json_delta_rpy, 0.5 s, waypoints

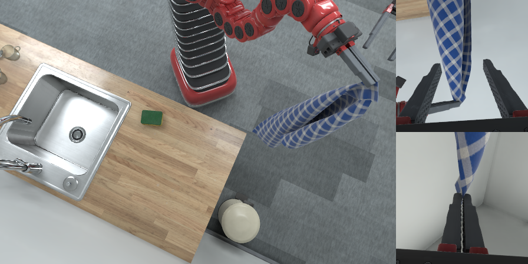R 736 97 615, 99 14 8, -14 99 0, 2. L 652 258 500, 59 -70 -40, 77 64 0, 64. Camera 803 -337 1138, -17 6 -98, 35 94 0

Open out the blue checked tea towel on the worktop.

{"right": {"position": {"x": 0.0, "y": -0.2, "z": 0.1}, "rotation": {"roll": 0.0, "pitch": 0.0, "yaw": -0.1}, "grip": 0.00}, "left": {"position": {"x": 0.0, "y": -0.1, "z": 0.0}, "rotation": {"roll": 0.2, "pitch": 0.4, "yaw": 0.0}}}
